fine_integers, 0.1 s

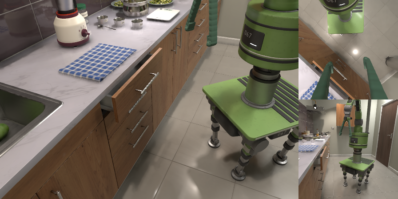R 537 72 1050, 3 -7 -100, -12 99 -7, 133. Camera 1032 887 1440, -24 -75 -61, -94 33 -4
53710,7211,104964,-1857,31088,-1098,13287

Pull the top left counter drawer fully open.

56454,4501,102451,-3696,30443,-2390,9787
